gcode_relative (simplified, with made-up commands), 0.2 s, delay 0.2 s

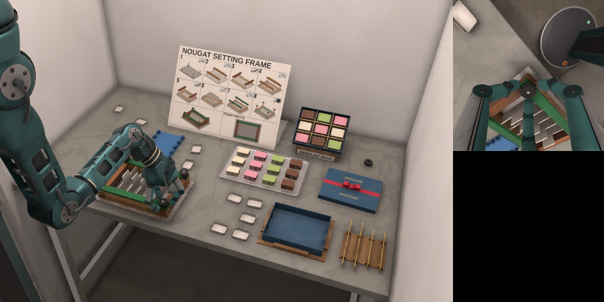R 321 225 68, 0 0 -100, -99 16 0, 38, tips 0 -27 152, 24 14 153, -24 14 152. Base. Camera 381 -724 1012, 10 77 -63, 99 -14 0

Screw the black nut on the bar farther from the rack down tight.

G91 G1 X0.0 Y0.0 Z0.0 A0.0 B0.0 C0.0 S25.8
M100 (thumb) 0.0 2.6 0.0
M100 (index) -2.1 -1.1 0.0
M100 (middle) 1.0 -1.0 0.0
